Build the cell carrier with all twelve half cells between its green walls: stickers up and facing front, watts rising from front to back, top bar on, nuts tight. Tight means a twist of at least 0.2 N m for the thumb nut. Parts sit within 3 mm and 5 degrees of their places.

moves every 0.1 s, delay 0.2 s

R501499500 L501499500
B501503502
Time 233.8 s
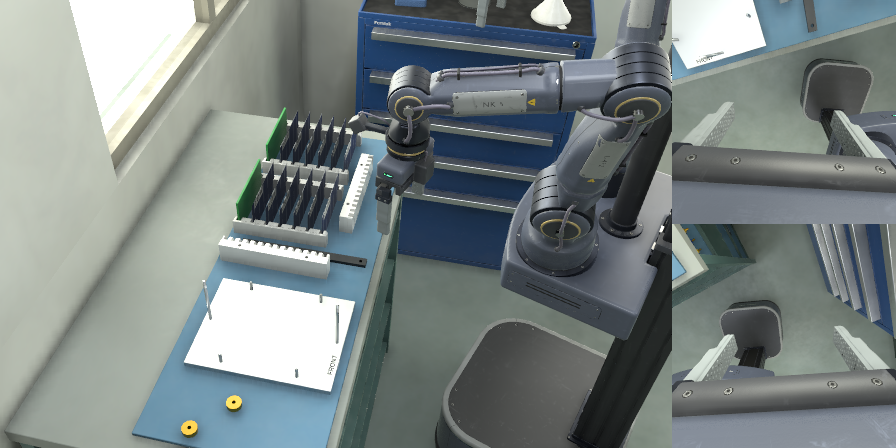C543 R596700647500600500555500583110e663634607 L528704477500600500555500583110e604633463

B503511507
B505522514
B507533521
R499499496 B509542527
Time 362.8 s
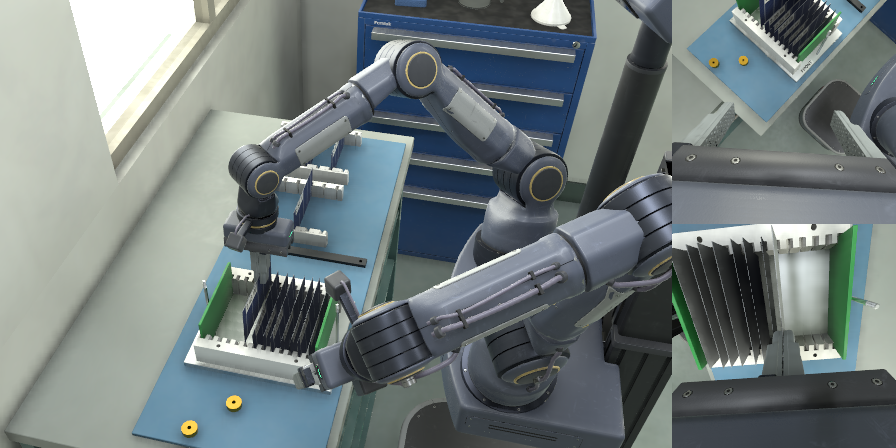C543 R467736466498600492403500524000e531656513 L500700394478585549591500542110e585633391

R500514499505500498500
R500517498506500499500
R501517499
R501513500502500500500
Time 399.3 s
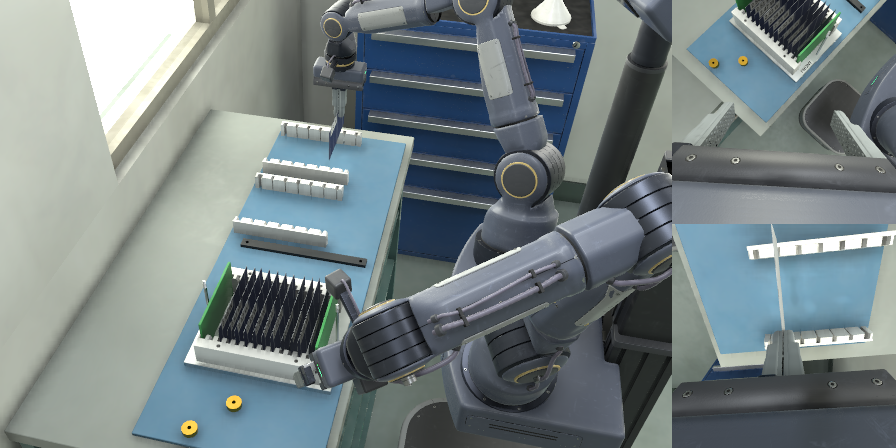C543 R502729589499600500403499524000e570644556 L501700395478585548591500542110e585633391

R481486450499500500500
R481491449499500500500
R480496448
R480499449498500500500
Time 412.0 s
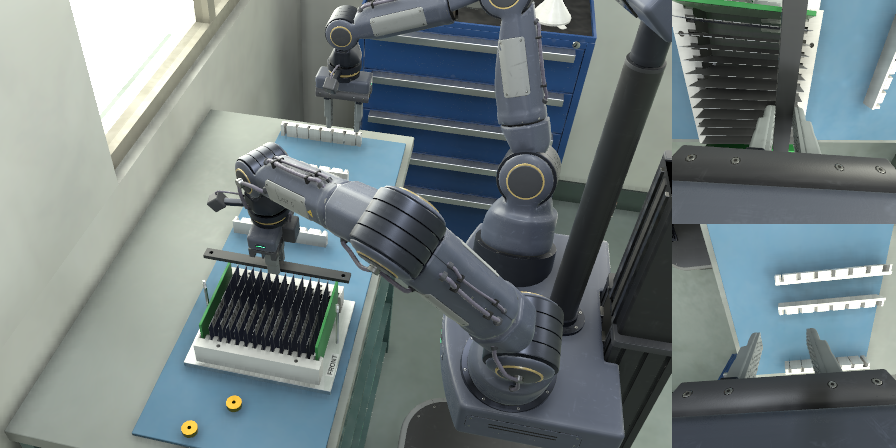C543 R505724566500600500403500524050e577638549 L473729463503600509524490597020e520647401

L498503490e501501496
L500500497e499500499
Le499500500
hold
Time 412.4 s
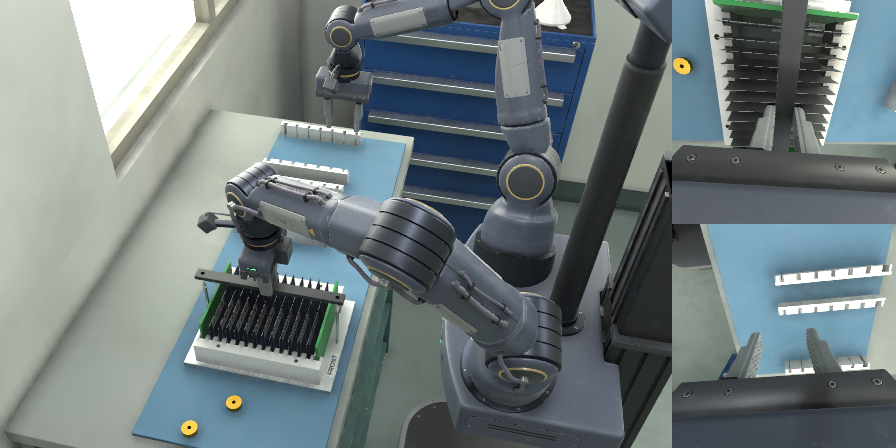C543 R505724566500600500403500524050e577638549 L471730457503600508524491597020e520647398

hold
hold
L501499500
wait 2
L501505500
L501510500501499500500
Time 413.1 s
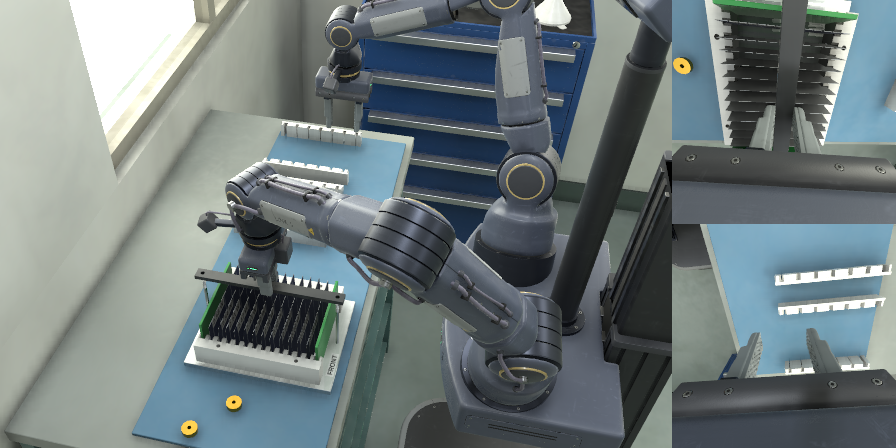C543 R505724566500600500403500524050e577638549 L471730457503600508524491597020e520647398

L501512500
L501512500
L501515499
L501515499
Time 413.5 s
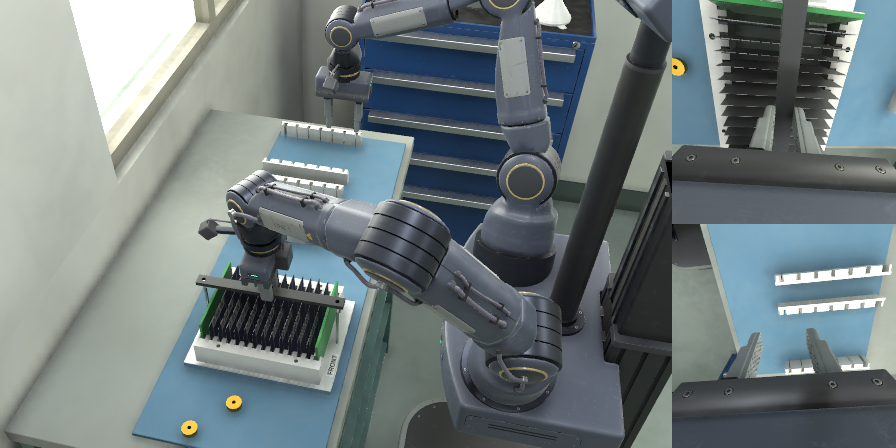C543 R505724566500600500403500524050e577638549 L471736458503600509523491597020e519648398

L501509500
L501502500
L502500500500500500500
hold
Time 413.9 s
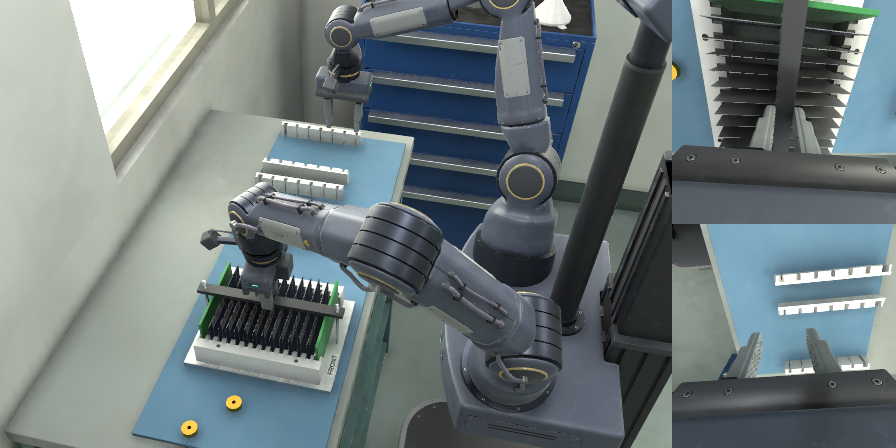C543 R505724566500600500403500524050e577638549 L471740458502600509523491597020e517649399

L501500500500500500515
hold
hold
hold
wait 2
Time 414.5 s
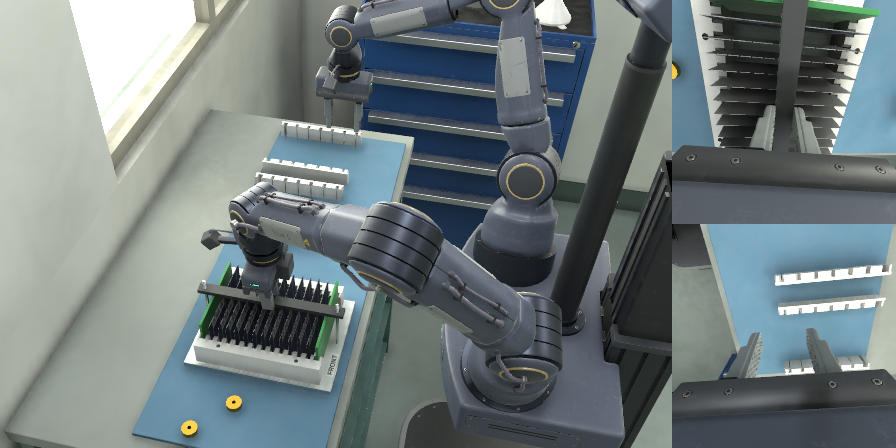C543 R505724566500600500403500524050e577638549 L471740458502600509523491597032e517649399

L501499499
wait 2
L501491498500499500500
L500484496500496500510
L497483490499486499500
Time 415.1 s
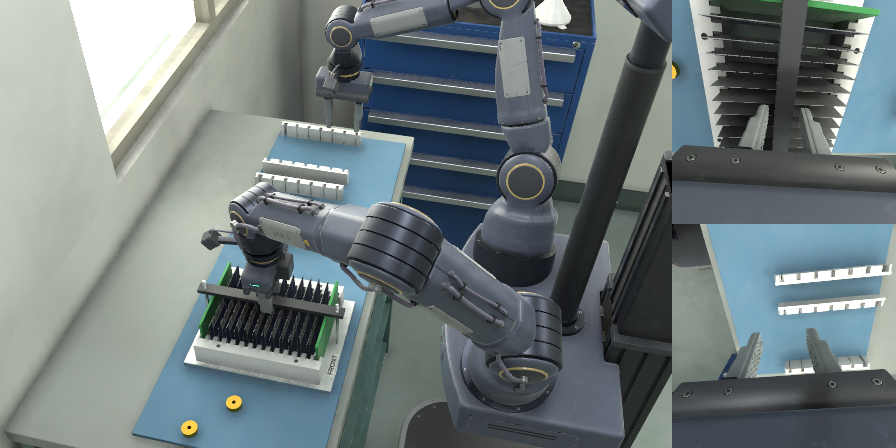C543 R505724566500600500403500524050e577638549 L471740458502600509523491597035e518648399

L495488484498476498500
L494493480498470498500
L493497478498468498500
L493499478498468498500
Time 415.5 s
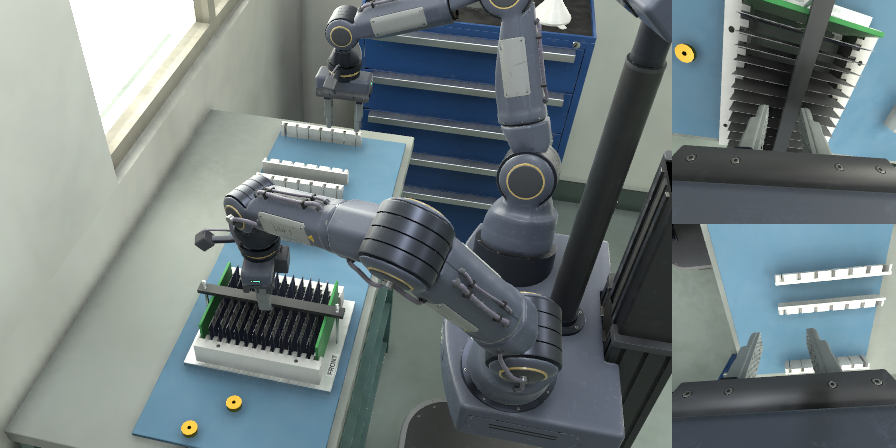C543 R505724566500600500403500524050e577638549 L470734453502600508497492600035e522646398

L493500478498468499500
L493500478498466499500
L494499479498467499500e502500497
L493499478498468499500e502500496
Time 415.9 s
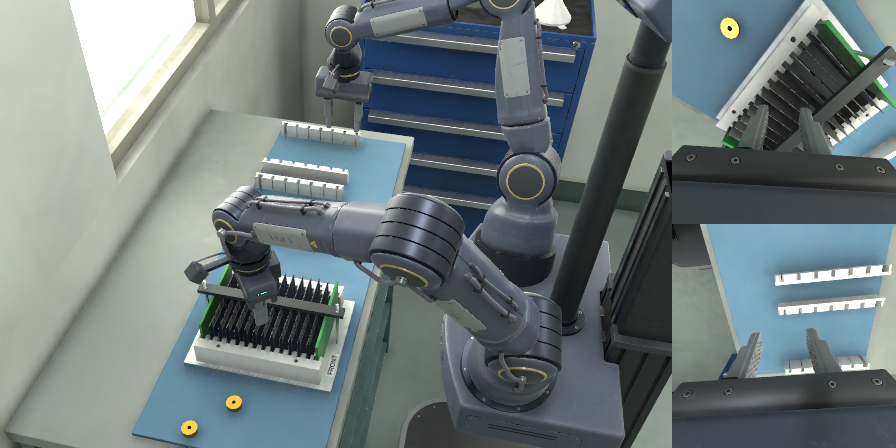C543 R505724566500600500403500524050e577638549 L466734443501600505450496587042e524644398

L493499477499468499500
L493499477499467499500
L494500478498467499500
L494500478498467500500
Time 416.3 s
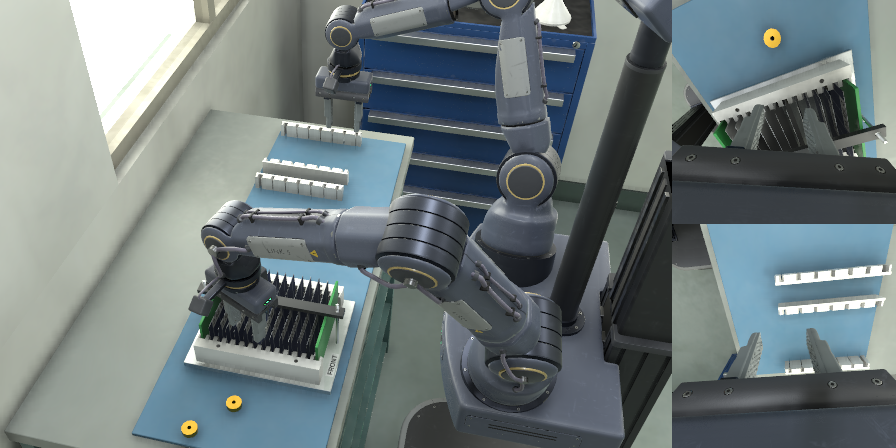C543 R505724566500600500403500524050e577638549 L462733434501600504415499553045e525644396

L494502479498468500500
L493510479498468500500
L493521479498469500500
L495534484499477500500
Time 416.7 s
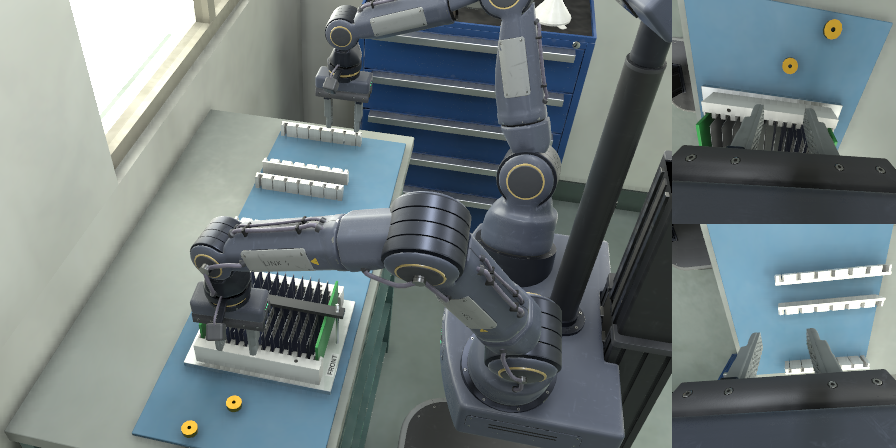C543 R505724566500600500403500524050e577638549 L459734425500600501400500505045e525644397

L498543490500487500500
L500536496500495501500
L501524499
L501510500
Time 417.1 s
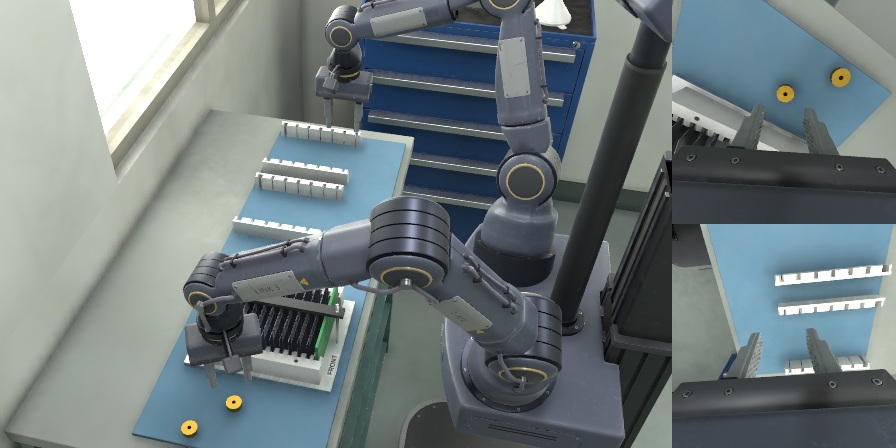C543 R505724566500600500403500524050e577638549 L457750419501600500403501476045e518648399

L501503500500500500500
hold
hold
L501503499
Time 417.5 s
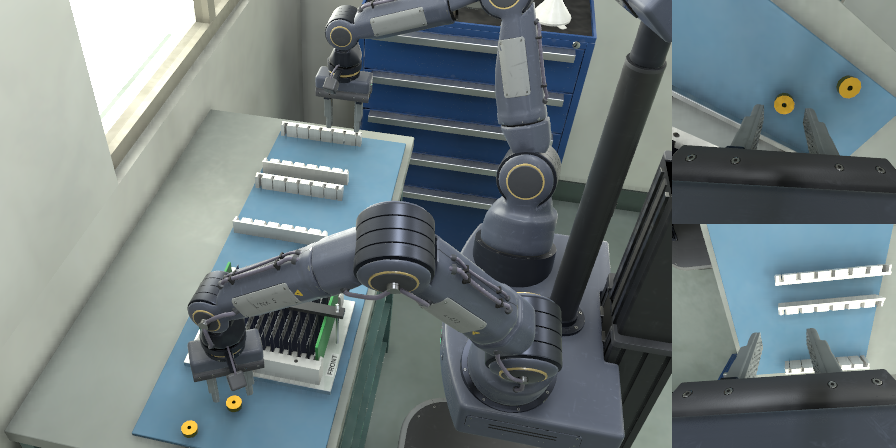C543 R505724566500600500403500524050e577638549 L457754419500600500403500476045e517649399

L501508499
L501514500e492507498
L501518500
L501516500
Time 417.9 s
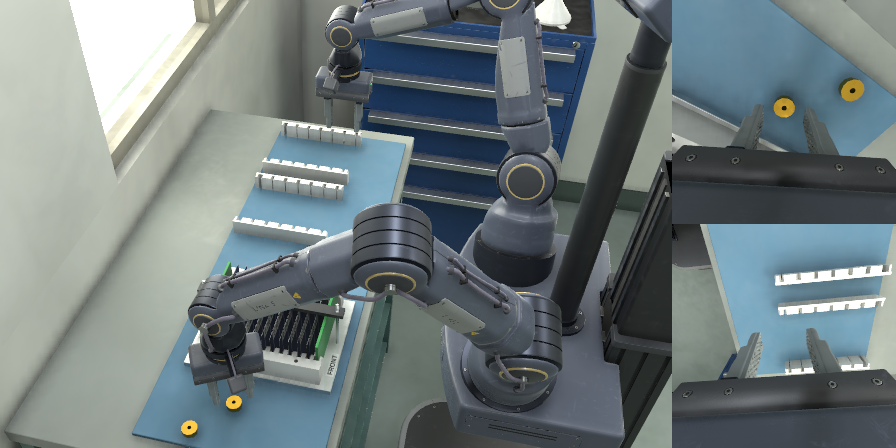C543 R505724566500600500403500524050e577638549 L457758419500600500403500476045e515651399

L501511500
hold
hold
hold
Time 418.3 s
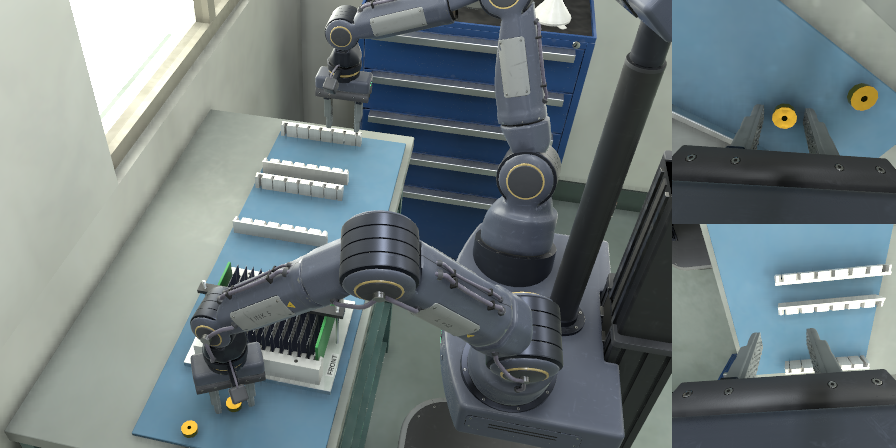C543 R505724566500600500403500524050e577638549 L457763419500600500403500476045e513653399

L501500500500500500460
L501500500500500500460
L501499500500500500460
hold
L501499499500500500460
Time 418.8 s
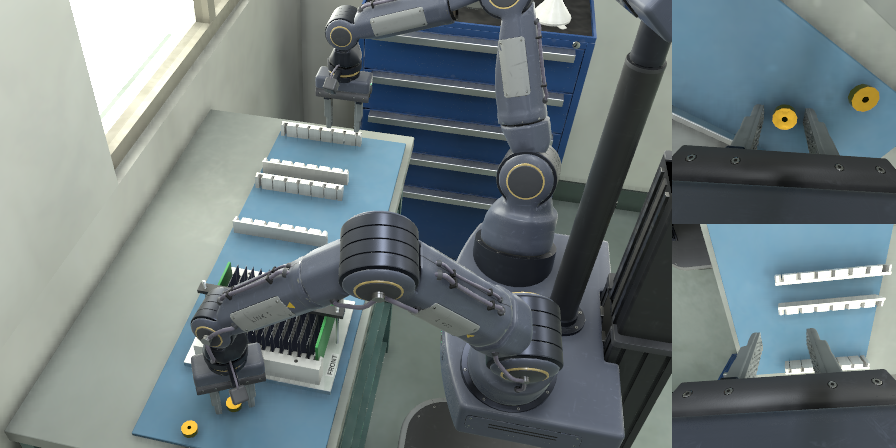C543 R505724566500600500403500524050e577638549 L457763419500600500403500476045e513653399

hold
hold
hold
hold
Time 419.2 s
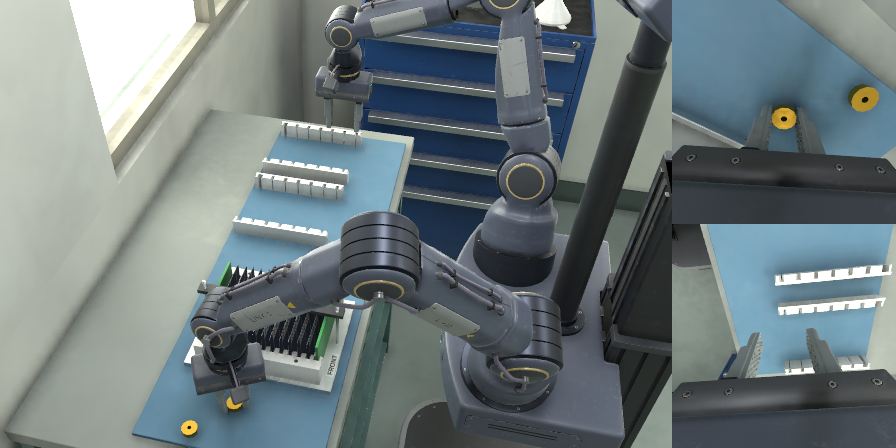C543 R505724566500600500403500524050e577638549 L457763419500600500403500476026e513653399

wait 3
L500491500
L501481500
L502466502
L505455503
L511450508
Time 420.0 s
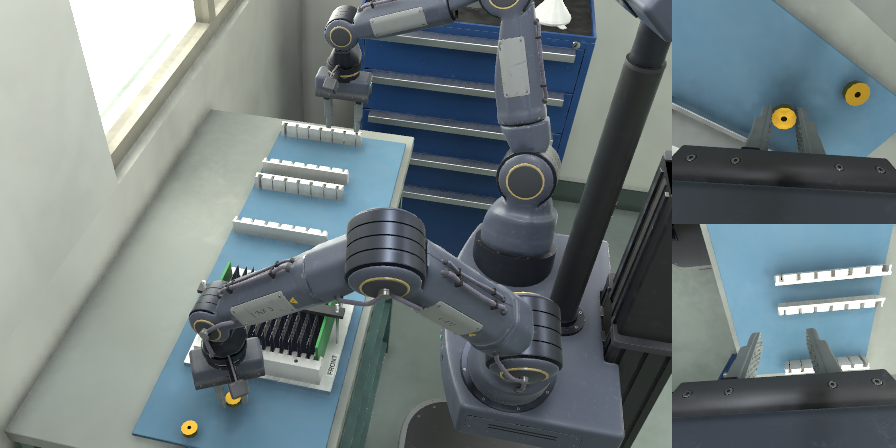C543 R505724566500600500403500524050e577638549 L457755419500600500403500476026e517649399

L518451513
L527459519
L534466524
L540479528
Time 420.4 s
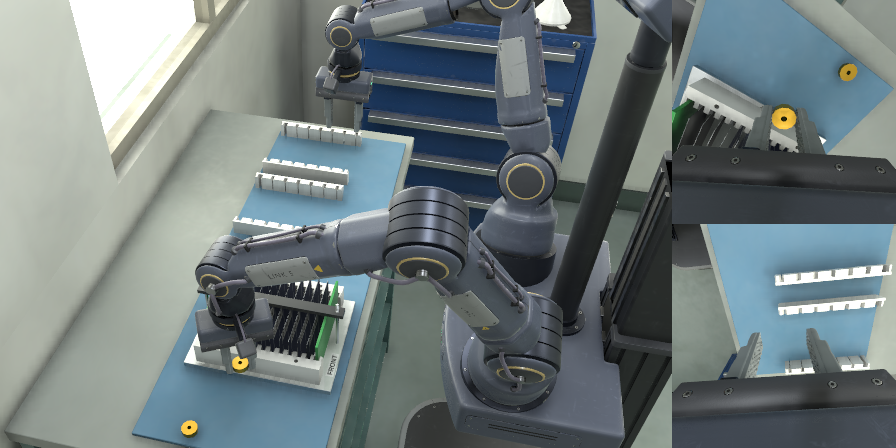C543 R505724566500600500403500524050e577638549 L464735424500600500403500476026e530640398

L542489530
L544496532
L544499532
L543500531
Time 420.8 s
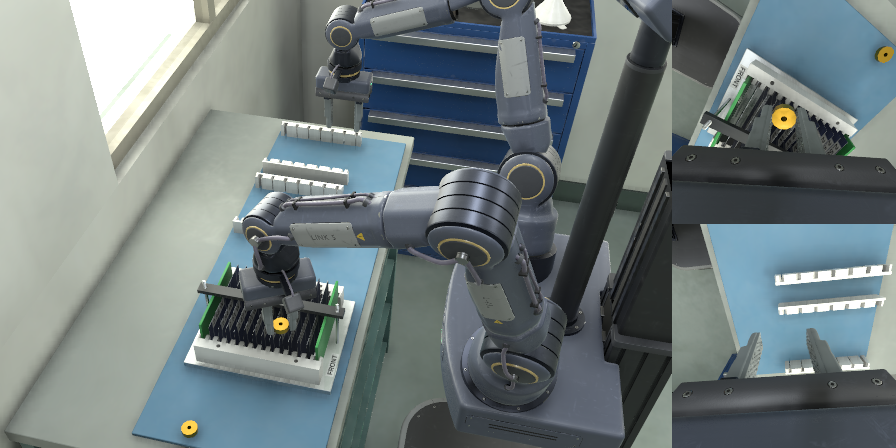C543 R505724566500600500403500524050e577638549 L482729437500600500403500476026e541635398

L541501529
L531504521
L519505512
L509503506
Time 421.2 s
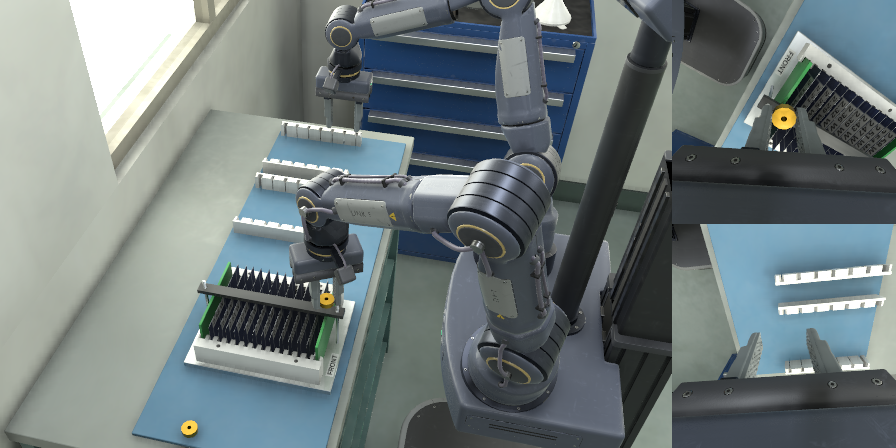C543 R505724566500600500403500524050e577638549 L499730449500600500403500476026e546633399

hold
hold
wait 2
L500503499
L500507499
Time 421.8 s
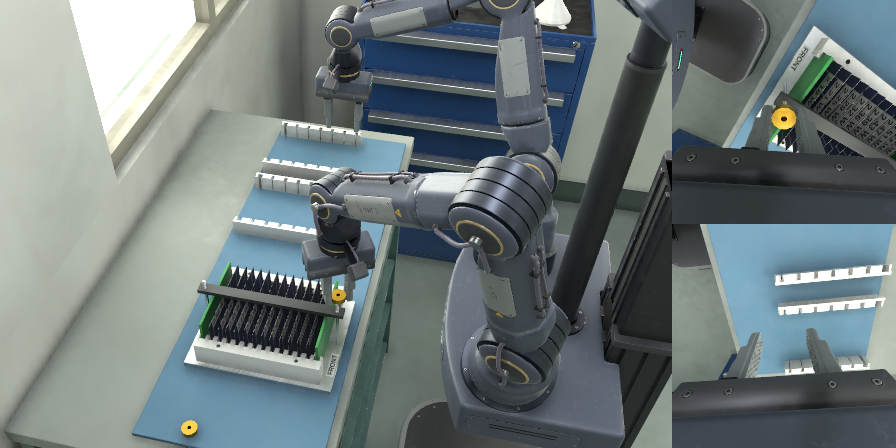C543 R505724566500600500403500524050e577638549 L501731450500600500403500476026e546633399

L500508499
L501507499
L501507499e494502499
L501507499
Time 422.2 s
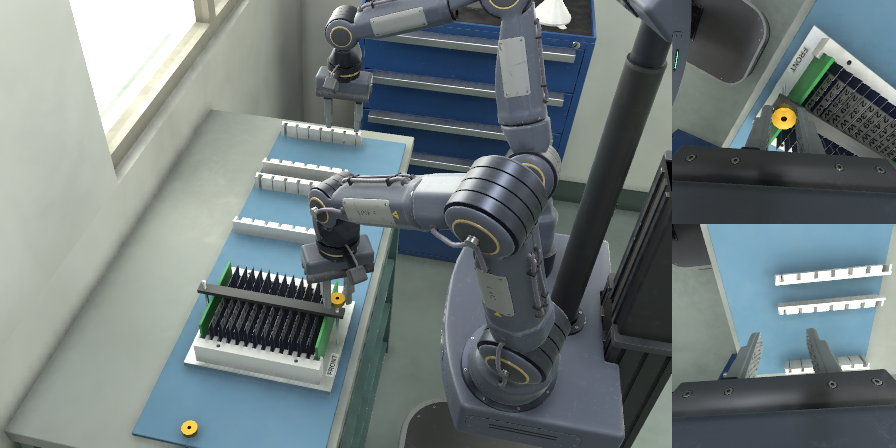C543 R505724566500600500403500524050e577638549 L501734450500600500403500476026e544634400

L501506499
L501505499
L501503499
hold
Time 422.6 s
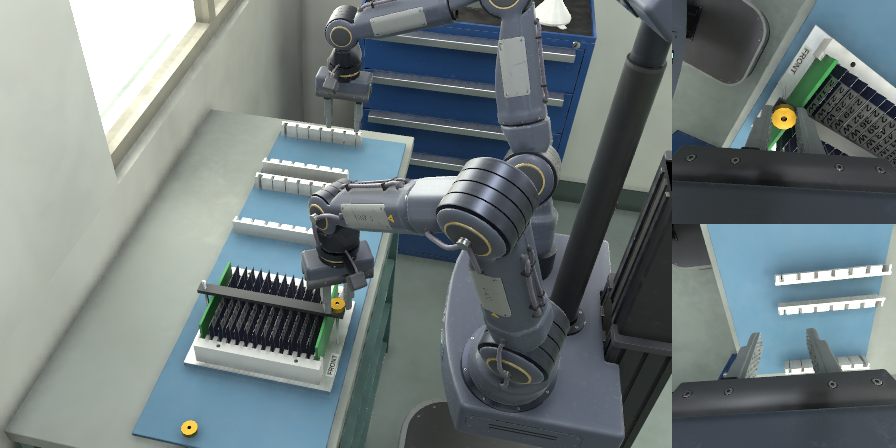C543 R505724566500600500403500524050e577638549 L501737450500600500403500476026e542634400

hold
L501501499500522500500
L501501499500545500500
L501501499500555500500
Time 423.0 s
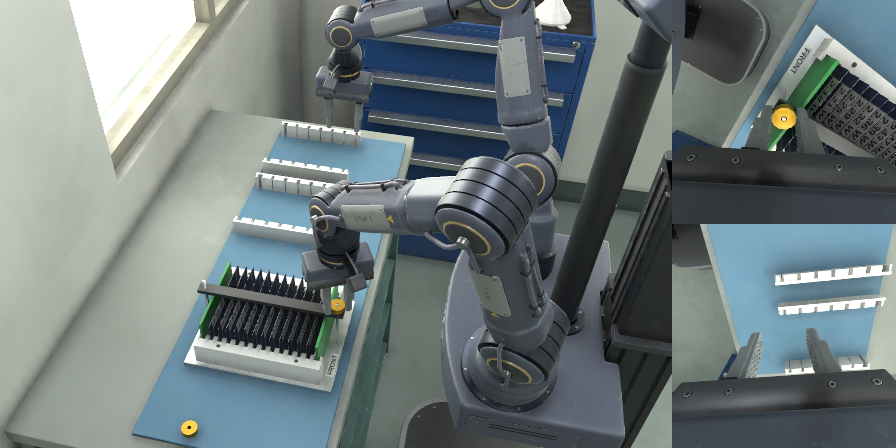C543 R505724566500600500403500524050e577638549 L501737450500600500401500488026e542634400

L501501499500555500500
L501501499500556500500
L501501499500557500500
L501501499500556500500
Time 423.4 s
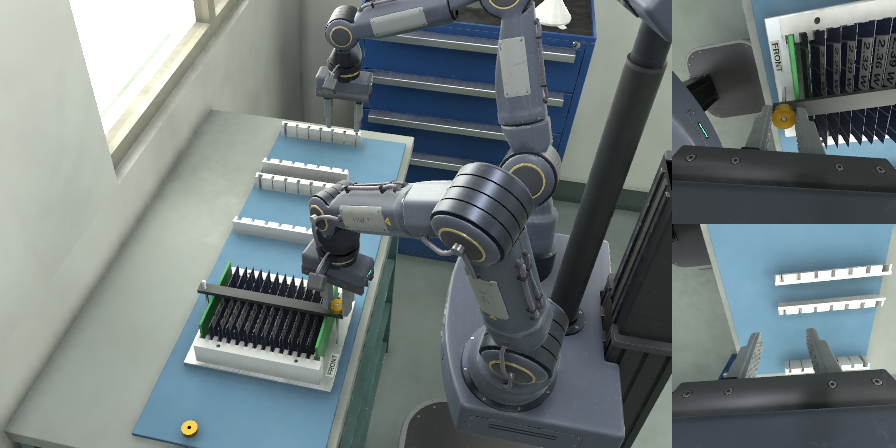C543 R505724566500600500403500524050e577638549 L501737450500600500423500564026e540635398

L501501499500556500500
L501501499500555500500
L501501499500556500500
L501501499500556500500e493505492
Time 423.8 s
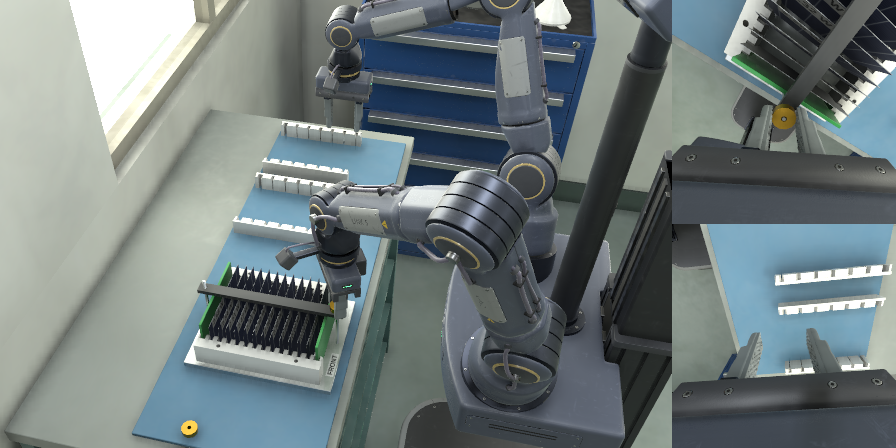C543 R505724566500600500403500524050e577638549 L501737450500600500494500600026e539636396

L501501499500556500500
L501501499500556500500
L501501499500556500500
L501501499500556500500
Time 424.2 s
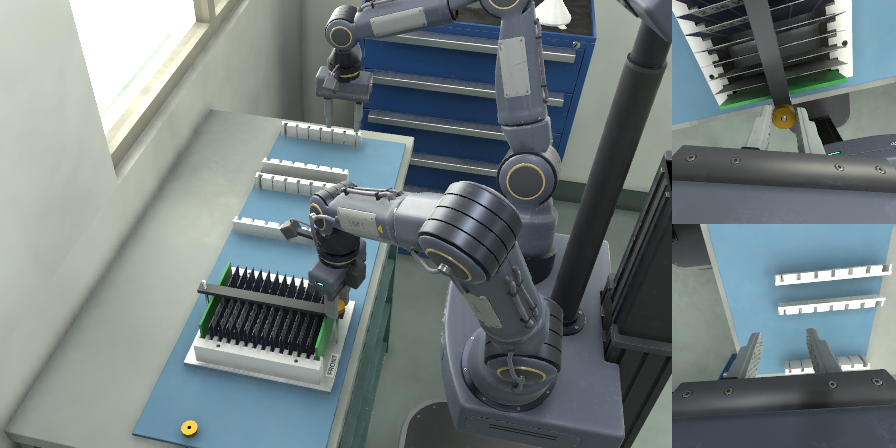C543 R505724566500600500403500524050e577638549 L501737450500600500569500572026e537638393

L501500499500555500500
L501500499500555500500
L501500499500556500500e491507492
L501500499500555500500
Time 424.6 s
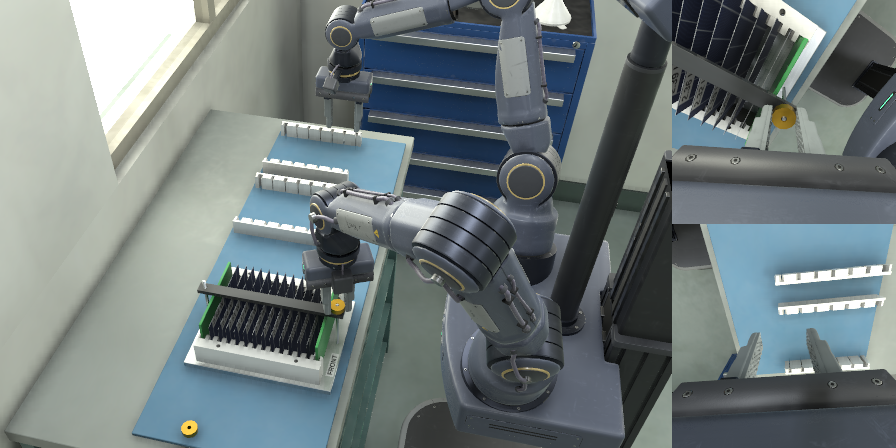C543 R505724566500600500403500524050e577638549 L501737450500600500600500497026e535640391

L501500499500555500500
L501500499500556500500
L501500499500556500500
L501500499500555500500
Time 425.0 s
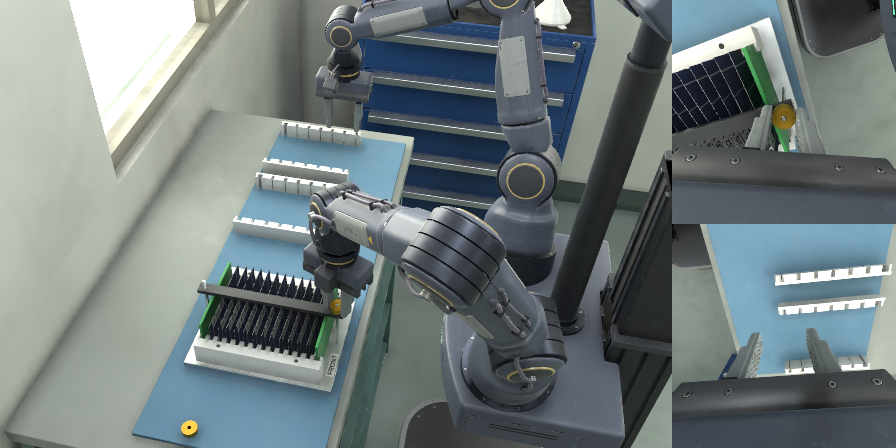C543 R505724566500600500403500524050e577638549 L501737450500600500566500425026e531643387

L501500499500555500500e488512491
L501500499500555500500
L501500499500554500500
L501500499500555500500
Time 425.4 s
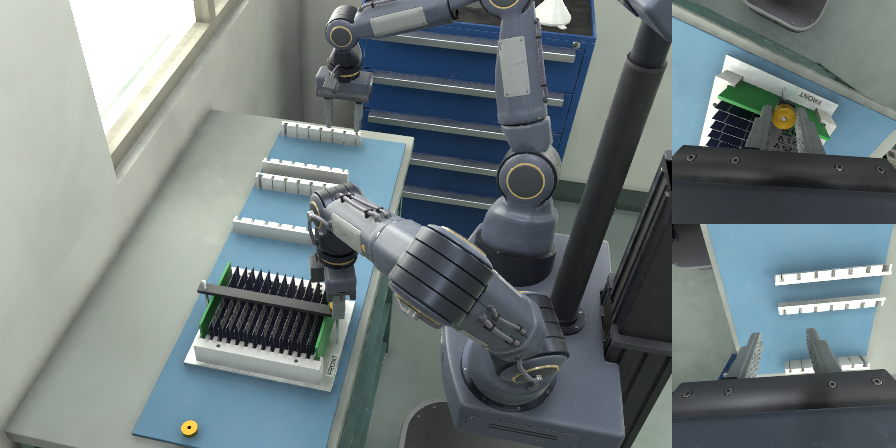C543 R505724566500600500403500524050e577638549 L501737450500600500490500400026e527647383

L501500499500552500510
L501500499500532500509
L501500499500512500500
hold
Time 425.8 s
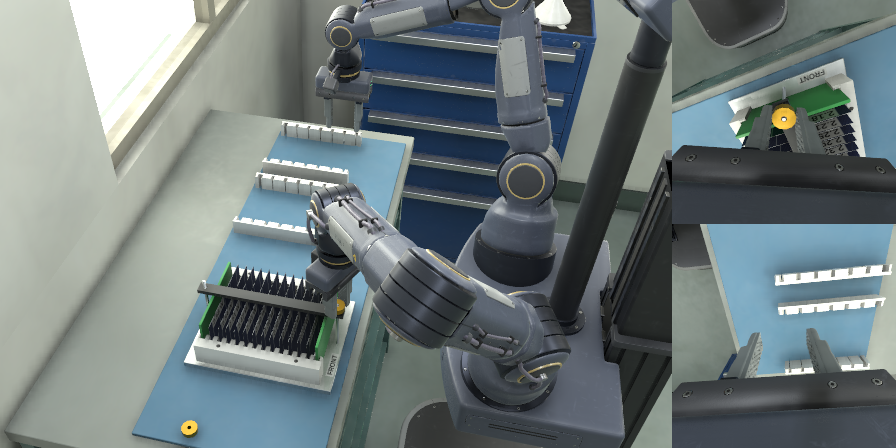C543 R505724566500600500403500524050e577638549 L501737450500600500429500429026e524651380

hold
hold
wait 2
L501500500500477500500
L501500500500455500500e507491508
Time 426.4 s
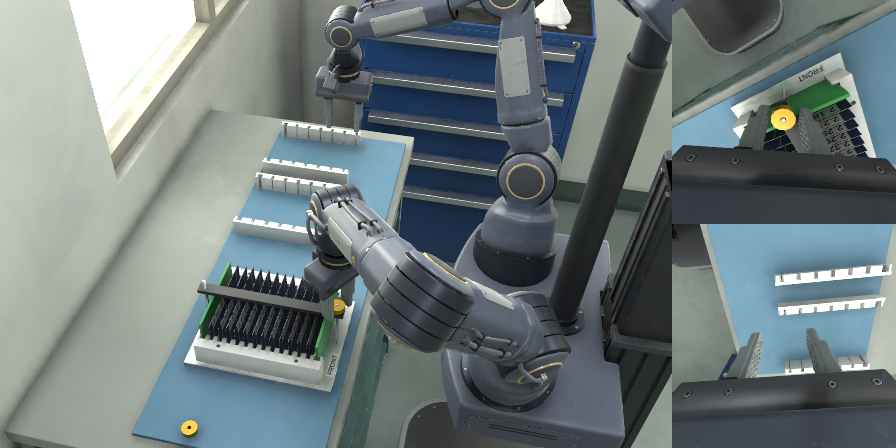C543 R505724566500600500403500524050e577638549 L501738450500600500428500430035e523651380

L501499500500446500500
L501499500500446500500
L501499500500445500500
L501499500500445500500
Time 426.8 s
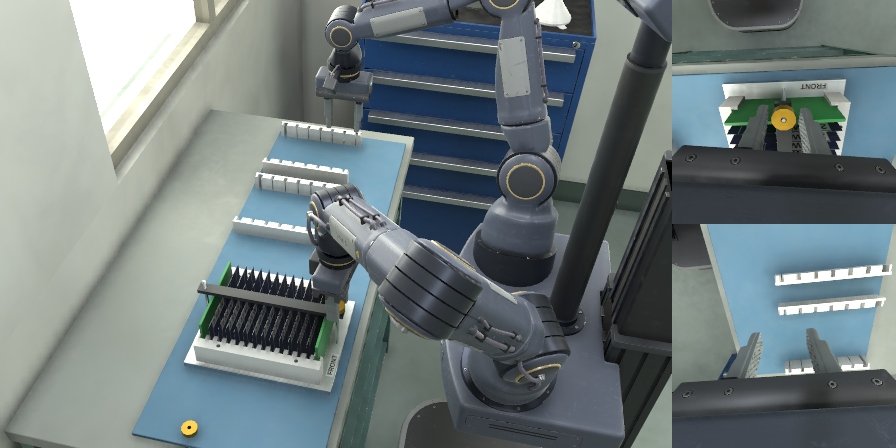C543 R505724566500600500403500524050e577638549 L501738450500600500484500401035e528647384

L501499499499445500500
L501499499500446500500
L501499500500445501500
L501500500500446500500e504496506
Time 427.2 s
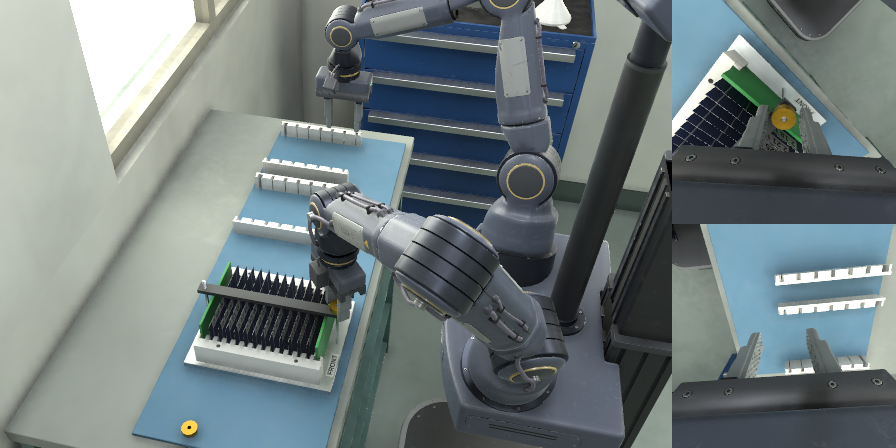C543 R505724566500600500403500524050e577638549 L501738450500600500562500421035e532642388

L501500500500446500500
L500499499500444500500
L501499499500444500500
L501499500500445500500
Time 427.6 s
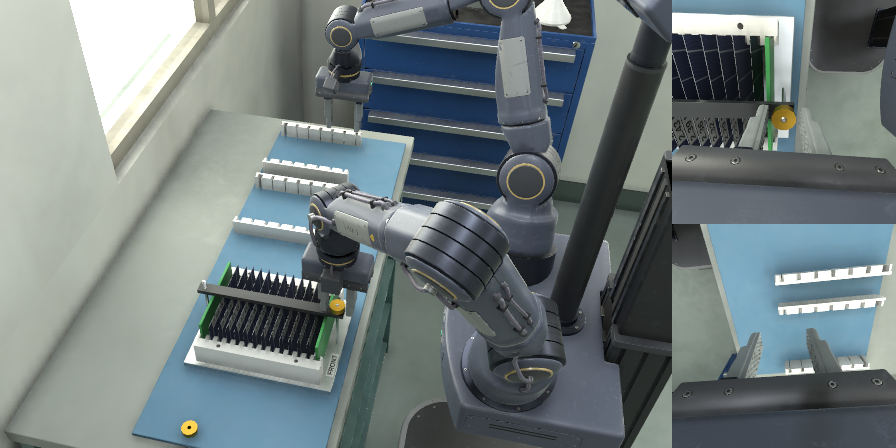C543 R505724566500600500403500524050e577638549 L501738450500600500600500491035e534640391

L501500500500445500500
L501500499500446500500
L501499499500445500500
L501499500500446500500
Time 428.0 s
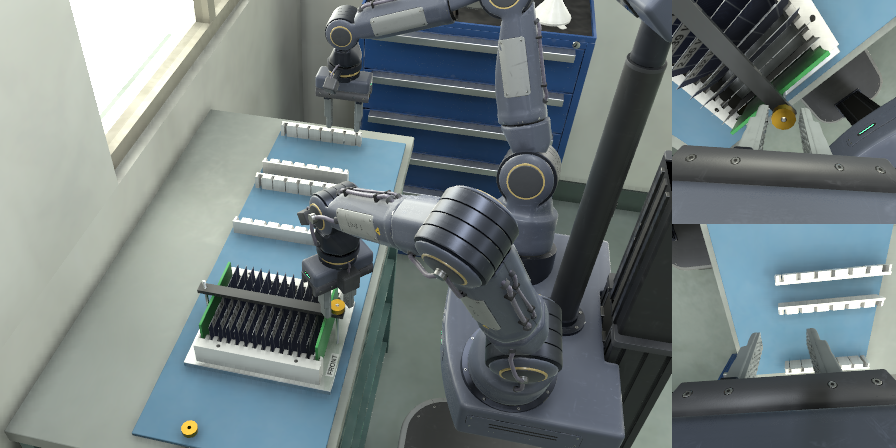C543 R505724566500600500403500524050e577638549 L501738450500600500574500567035e537638394

L501499500500445500500
L501500499500445500500e502498503
L501500499500445500500
L501500499500445500500
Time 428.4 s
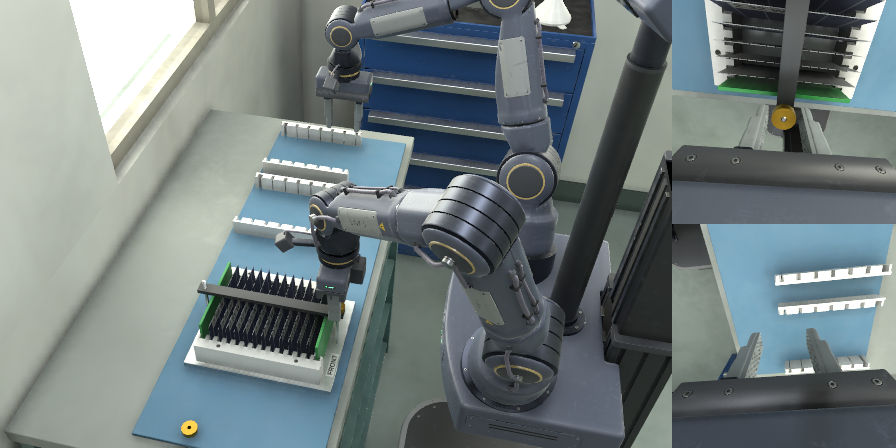C543 R505724566500600500403500524050e577638549 L501737450500600500501500600035e539637396

L501499500500446501500
L501499500500445501500
L501499499500446500500
L501499499500446500500
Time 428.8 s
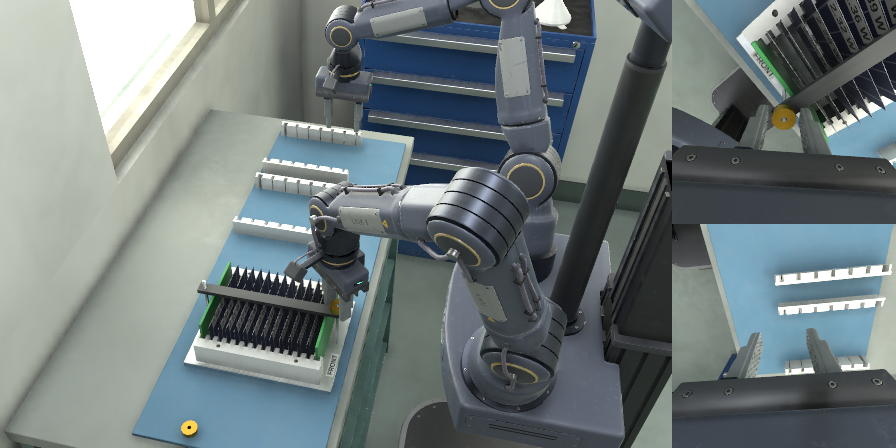C543 R505724566500600500403500524050e577638549 L501738450500600500427500568035e540635399

L501499500500446500500
L501500500500449500500
L501500500500468500500
L501500499500488501500
